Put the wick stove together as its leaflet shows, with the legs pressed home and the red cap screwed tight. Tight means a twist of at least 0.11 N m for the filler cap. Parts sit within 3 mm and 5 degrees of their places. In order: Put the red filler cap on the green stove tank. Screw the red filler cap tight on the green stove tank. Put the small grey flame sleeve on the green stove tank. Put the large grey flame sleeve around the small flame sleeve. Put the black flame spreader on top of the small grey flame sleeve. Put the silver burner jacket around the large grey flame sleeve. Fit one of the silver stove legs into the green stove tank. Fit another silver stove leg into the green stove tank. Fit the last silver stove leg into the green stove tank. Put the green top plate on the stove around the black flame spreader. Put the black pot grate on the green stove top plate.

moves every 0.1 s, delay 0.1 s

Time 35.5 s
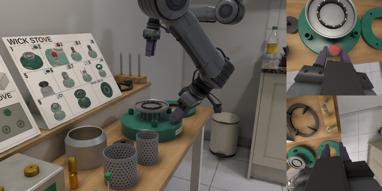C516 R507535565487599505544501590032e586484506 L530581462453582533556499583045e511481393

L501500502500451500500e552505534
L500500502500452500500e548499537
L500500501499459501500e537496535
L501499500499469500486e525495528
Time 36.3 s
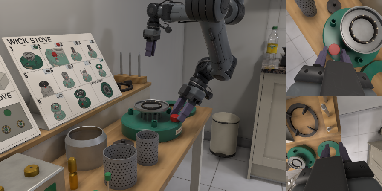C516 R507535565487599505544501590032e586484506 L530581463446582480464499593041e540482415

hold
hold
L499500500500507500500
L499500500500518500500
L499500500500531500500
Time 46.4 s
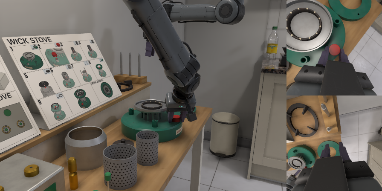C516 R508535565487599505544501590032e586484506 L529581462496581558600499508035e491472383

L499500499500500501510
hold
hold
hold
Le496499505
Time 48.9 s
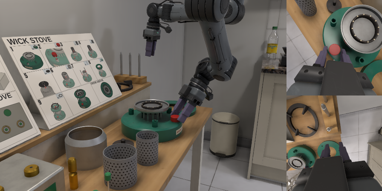C516 R507534565487599505544501590032e586484506 L530581463446582480464499593045e540482415

hold
L500500500500500500495
hold
hold
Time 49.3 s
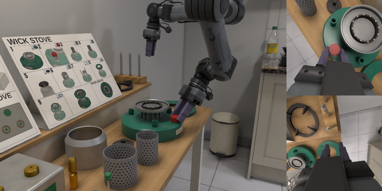C516 R507535565487599505544501590032e586484506 L530581463446582480464499593035e540482415

L500500500500508500500
L500500499500519500500
L499500499500532500500
L499500499500542500500e461503468
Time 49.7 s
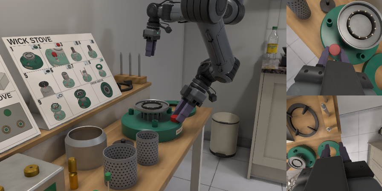C516 R507535565487599505544501590032e586484506 L530581463443582491484499599035e537483411

L499500499500547500500e452500468
L498500499499548501500e449495471
L498500499499548501500e447490475
L497500499499548501500e448485477
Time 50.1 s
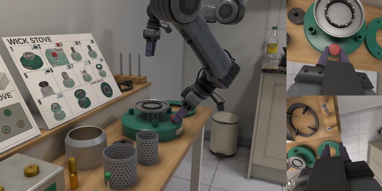C516 R508535565487599505544501590032e586484506 L530581462451582531553499585035e518483397

L497500499500548500500e455482475
L497500499500547501500e459480477
L497500499500540501500e468483484
L498500500500530501500e478487491
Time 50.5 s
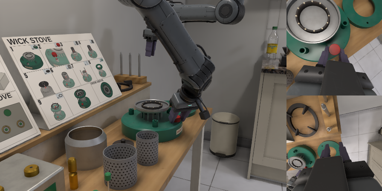C516 R507535565487599505544501590032e586484506 L530581462484582556596499529035e497475387

L499500500500517501500
hold
L499500499500502500500
hold
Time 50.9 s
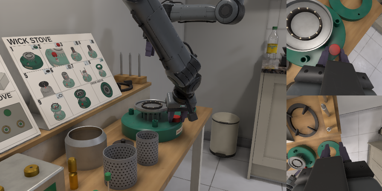C516 R507535565487599505544501590032e586484506 L529581462495582558600499509035e491472385

hold
L500500500500501500514
L500500500500501500509
hold
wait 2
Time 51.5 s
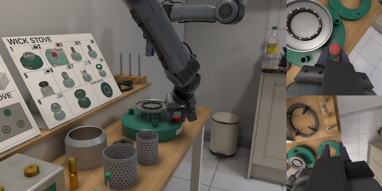C516 R507535565487599505544501590032e586484506 L530581462496582558600499508046e491472385

L499500500
hold
L501492495
L501482488500499500540
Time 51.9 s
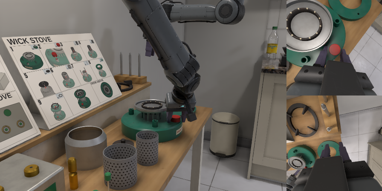C516 R507535565487599505544501590032e586484506 L529581461496582558600499508044e490471384

L497476479498495499500
L493474473496491497500
L489478474495487496500e488484475
L486484478494485495500
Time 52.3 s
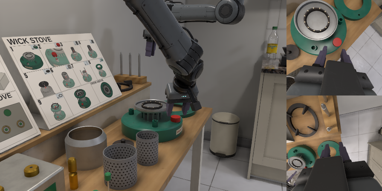C516 R507535565487599505544501590032e586484506 L528571453494584555599497515047e486466375

L485489483493485494500
L486492483493484494500
L486493483494484495500
L487493483494485495500
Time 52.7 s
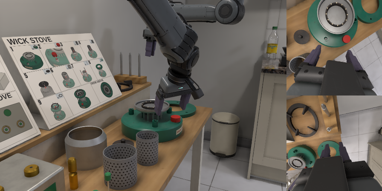C516 R507535565487599505544501590032e586484506 L522566444489589544592492538084e483461366

L486493484493485495500
L485493484493484494500e496489488
L487493483493484494500e496489488
L487492483493485494500e498490487
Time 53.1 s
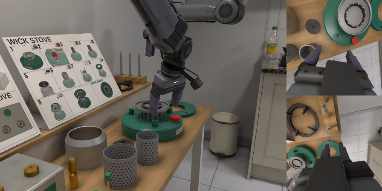C516 R507535565487599505544501590032e586484506 L515562436488595530577490563084e482456360

L488493483493485494500e500491488
L487494483493484495500e500492490
L488495483493484495500
L488496482494485494500
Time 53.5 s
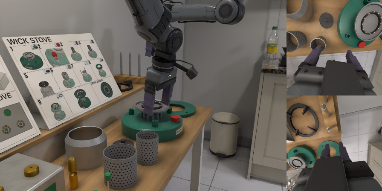C516 R507535565487599505544501590032e586484506 L509559428490598517559492580084e482452354

L488498481494485494500
L489500480493484494500
L490506481493485495500
L491513483494487495500
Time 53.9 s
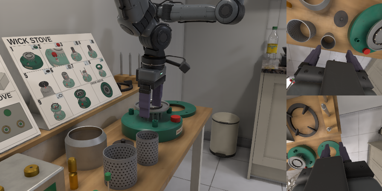C516 R507535565487599505544501590032e586484506 L504558420496600506537496593084e482450351

L494519488496491497500
L498523495498496499500
L500520499
L500513500
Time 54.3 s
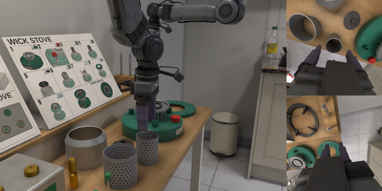C516 R507535565487599505544501590032e586484506 L502567415500600501527500596084e484453353

L500507499
hold
hold
hold
L501507500e498503505
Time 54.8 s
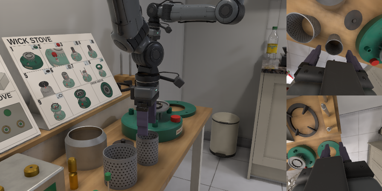C516 R507535565487599505544501590032e586484506 L502570415499600501527500596084e485454354

L502515500
L501519500
L501519499
L500517500
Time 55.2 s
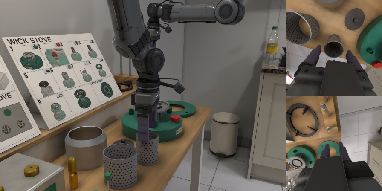C516 R507535565487599505544501590032e586484506 L503575415499600501527500596084e485457356

L500514501
L499508501
L500502500
hold
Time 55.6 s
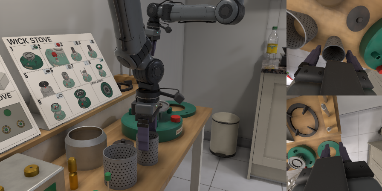C516 R507535565487599505544501590032e586484506 L503581415499600501527499596084e486460359

L500500499500500500460
L500500500500500500460
L500500500500500500460
L500500500500500500460
L500500500500500500460
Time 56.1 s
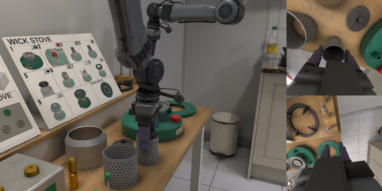C516 R507535565487599505544501590032e586484506 L503581415499600501527500596066e487460359

L500500500500500500490
L500498500500500500490
L500489500500500500490
L499480500
